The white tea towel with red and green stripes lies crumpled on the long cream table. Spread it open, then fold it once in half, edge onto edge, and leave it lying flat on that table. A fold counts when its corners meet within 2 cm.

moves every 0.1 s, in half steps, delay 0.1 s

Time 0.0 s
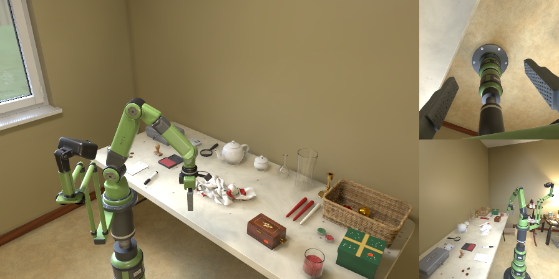C527 R478736556500600500504500400104

hold
R502500523500490500500
R508498558500474500500
R513498586500462500500
R514496597500458500500
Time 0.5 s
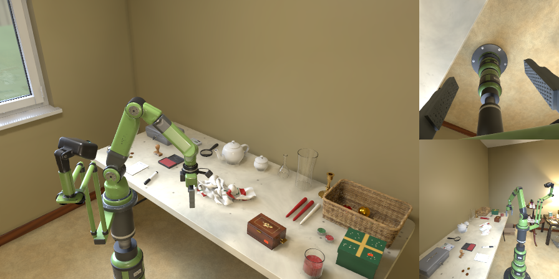C527 R479735566500600500518500402104

R514498597500458500500
R514498597502458501500
R514498597502458501500
R512498596502458501500
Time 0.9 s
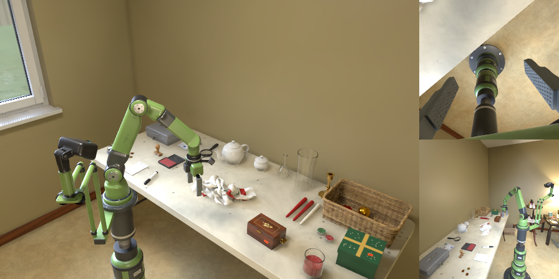C527 R482735585500600499546500411104

R514498597502458501500
R514498597502458501500
R514498597500460500500
R514498597501458498500
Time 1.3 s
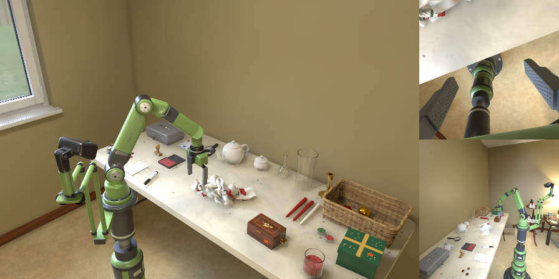C527 R484734604500600499569500428104

R515498595502458499500
R513498594502460501500
R510498573502470501500
R505498536500484500500
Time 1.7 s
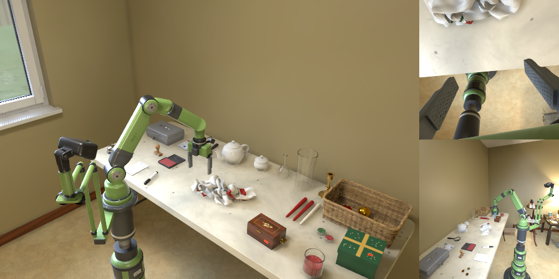C527 R487734621500600499585500447104

R502500509
hold
hold
hold
R499500502502504501460
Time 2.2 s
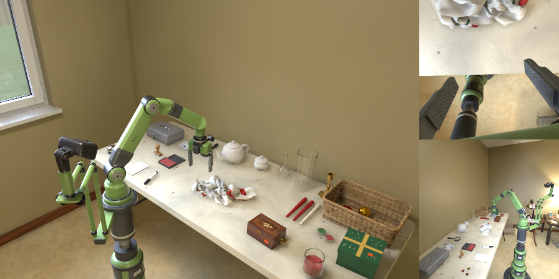C527 R487734623500600499587500450104

R499506518500516500460
R497512534500530500460
R497514545498540499460
R496514547500544500469
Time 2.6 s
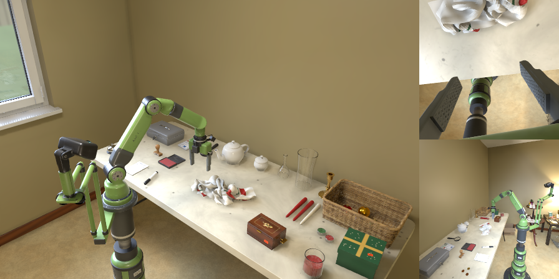C527 R487735627500600500579500439084

R496514547500542500500
R496514547500542500500
R497516545500542500500
R497516545502542499500
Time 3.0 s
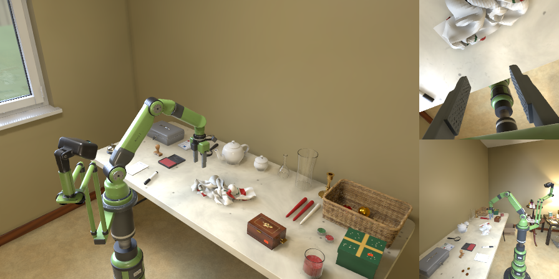C527 R486739638500600499555499416060

R494516546502542499500
R496514547500542500500
R497516545500542500500
R497516543500542500500
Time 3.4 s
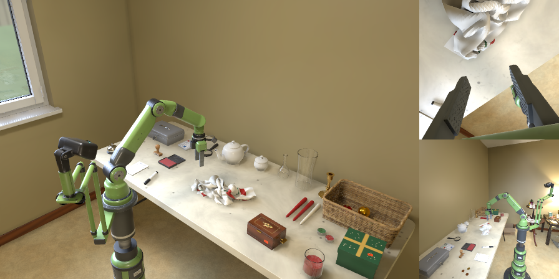C527 R485742647500600499528499404060

R495516542502542501500
R495518542502542501500
R496520540501542498500
R496522540500542500500
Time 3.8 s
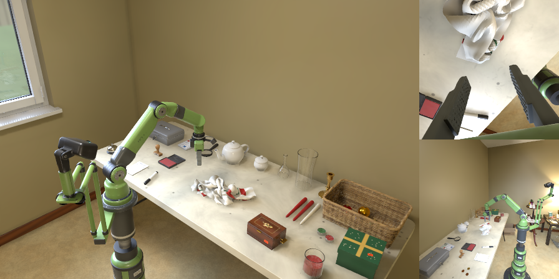C527 R484745655500600500499500400060

R494522540500542500500
R494522538502542501500
R495522536501542498500
R495522536501542498500
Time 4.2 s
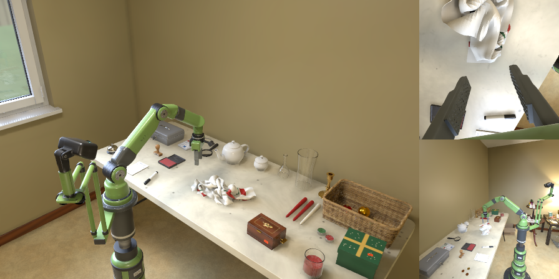C527 R483749662500600500474500403060

R493524535500544500500
R493526533502542501500
R494526531502542501500
R494526531500542500500
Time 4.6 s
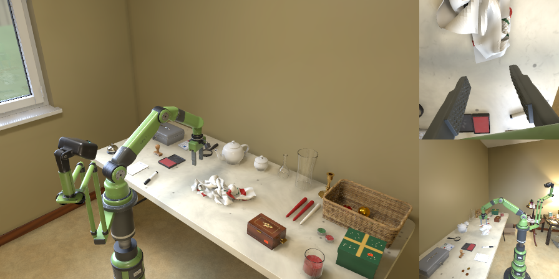C527 R482755669500600500444500417060

R494526531500542500500
R492528531500542500500
R492528529500542500500
R494528531501542498500
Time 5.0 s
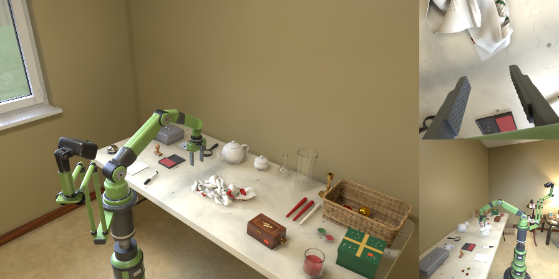C527 R480760675500600500422499437060

R494528531501542498500
R494528531500542500500
R492528529500542500500
R492528531502542501500
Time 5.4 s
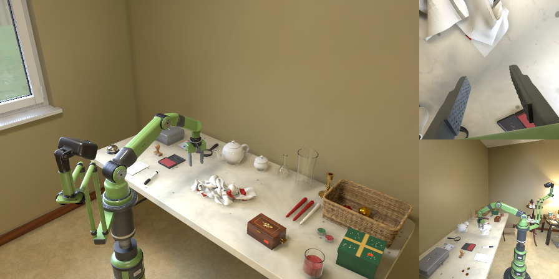C527 R479766682500600499407500462060

R492528531502542501500
R495526528500540500500
R497518518500526500500
R498508508
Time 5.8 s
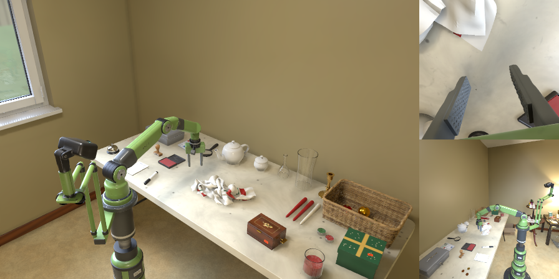C527 R478771687500600499401500487060

hold
hold
hold
R512534476500502500480
R522568454
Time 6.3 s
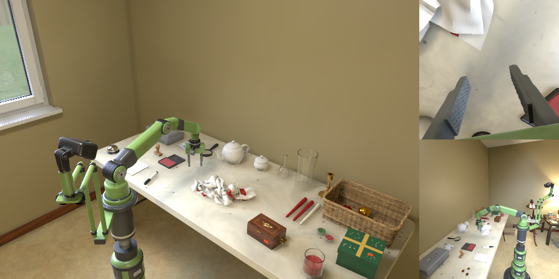C527 R478771687500600500401500488060

R523584450500502500500
R516574469
R508562486
R504554493
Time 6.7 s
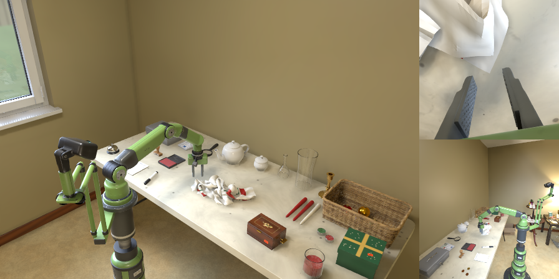C527 R482786679500600500401500489040

R501540498
R500530500500502500492
R499520502
R499512502500500500484
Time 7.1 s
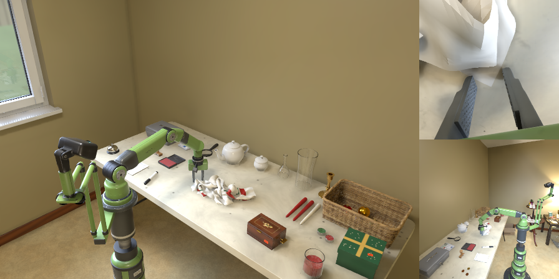C527 R482794679500600500401500490038

R498512499
R499510498500500500490
R499510498500500500490
R496508499500500500491
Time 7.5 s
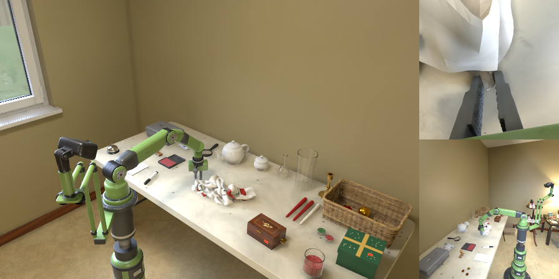C527 R482795679501600500401501490013

R496508499
R496508499
hold
R497508497499500502495
R497508497499500502495
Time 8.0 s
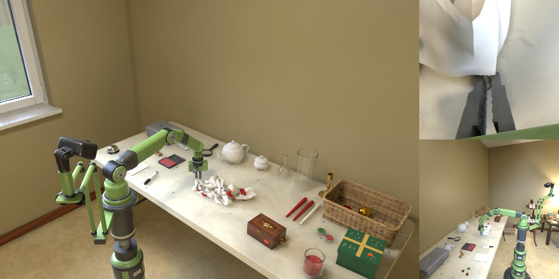C527 R482795679501600500401501490005

hold
hold
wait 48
R500482494
R501458488
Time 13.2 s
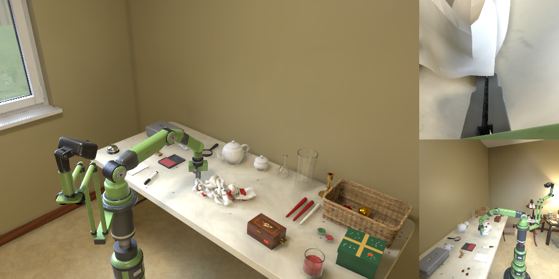C527 R482795678500600500401500490003

R504440486
R504434485
R504416478
R504398470
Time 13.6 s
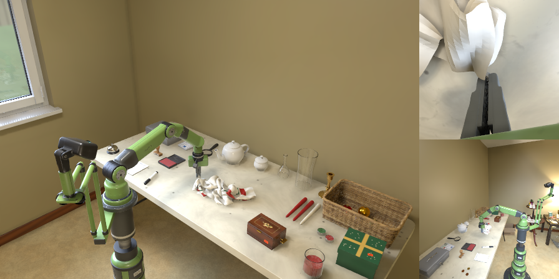C527 R482784676500600500401500490003

R505386466
R505392466
R504428478
R501470490
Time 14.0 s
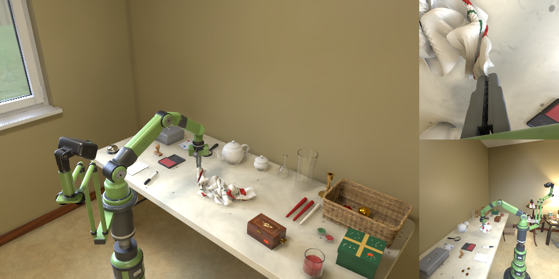C527 R484761669500600501401500489003

hold
hold
hold
hold
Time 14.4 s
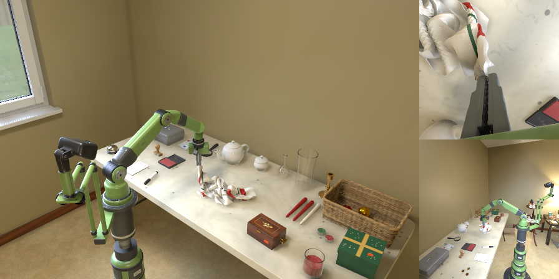C527 R483761669500600500401500490003

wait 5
R512458493500494500500
R524416488500490500500
R531390483500486500500
R529390485500486500500
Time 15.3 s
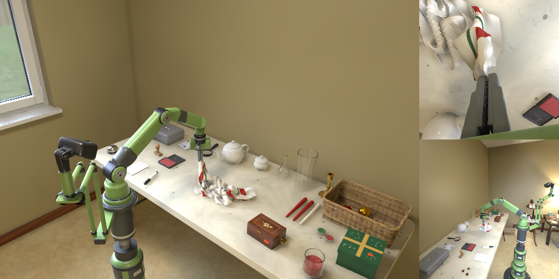C527 R487748667500600500401500484003

R529390485500486500500
R529390485501486498500
R529392485502486494500
R528392487504488491500
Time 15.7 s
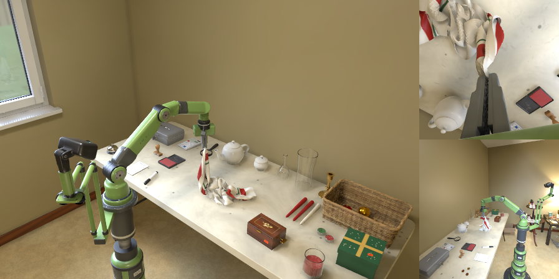C527 R492728664501600501403501475003

R525390490507488487500
R525388490509486482500
R525390490510486478500
R525388492512488476500
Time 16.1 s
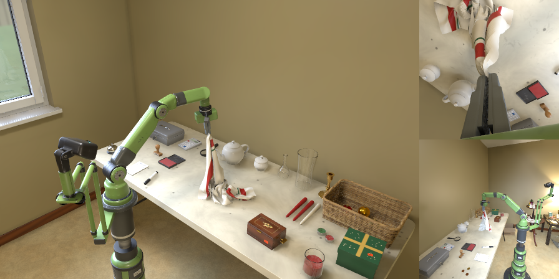C527 R498704662513599508407515466003

R525386492515488475500
R525386492515486475500
R525386492515486475500
R523386490513488474500
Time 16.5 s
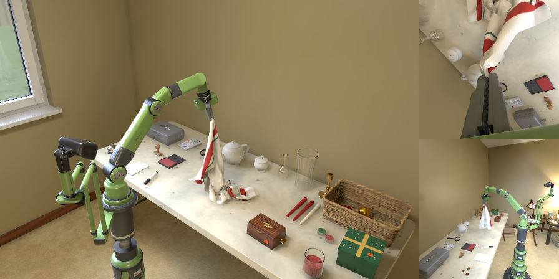C527 R503681660528594520415534460003

R523386490513488474500
R523392491512488476500
R516428494510492486500
hold
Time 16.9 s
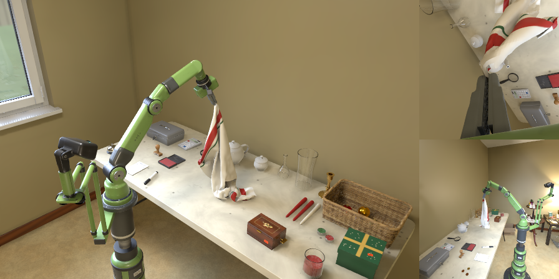C527 R507662659539587529423549458003

R502498501
R500500500501500498500
hold
hold
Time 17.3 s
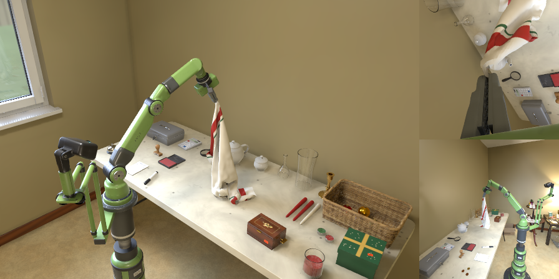C527 R507660658540586530424550458003

hold
hold
hold
hold
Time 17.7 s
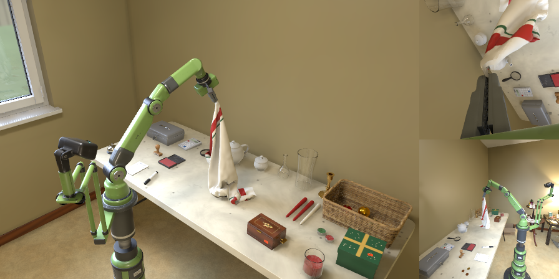C527 R507660658540586531424550458003

hold
hold
hold
hold
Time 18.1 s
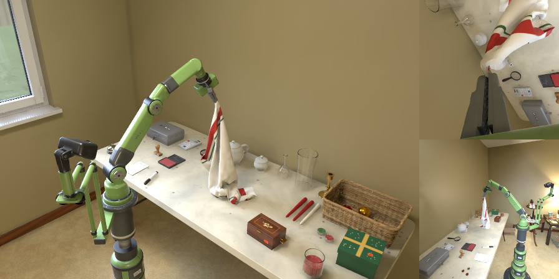C527 R507660658540586531424550458003

R495460503509498488500
R489420503519498474500
R482394504524496465500
R484396504526496465500
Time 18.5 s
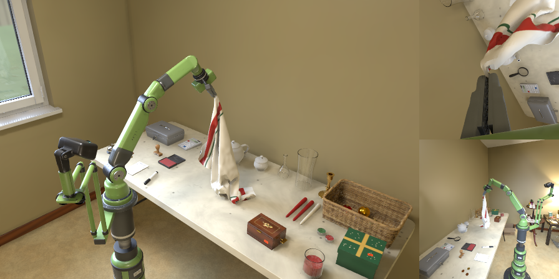C527 R505648659551576539433564463003

R484396504526496465500
R485394502526498465500
R478394505526496465500
R474394506528494466500
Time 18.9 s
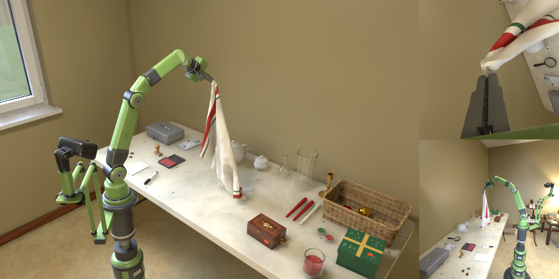C527 R503630659564558551448581473003

R461394506529494468500
R450394508530492471500
R434396508530490473500
R421400508531488475500
